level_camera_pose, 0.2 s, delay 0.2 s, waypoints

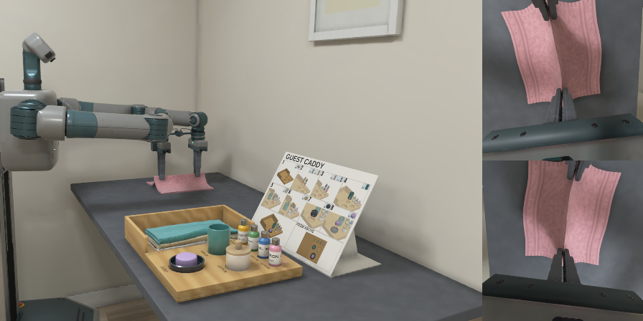R -350 472 2080, 0 100 0, 46 0 -89, 4. L -195 472 2162, -1 100 0, -46 0 89, 4. Base. Camera 1324, 1 18 98, 100 -3 0
R413618770500600500546500411004 L451618790499600500454500589004 B500500500

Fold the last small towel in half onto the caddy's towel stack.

R412598768500600500547500412000 L451598789500600500454500589002 B500501500
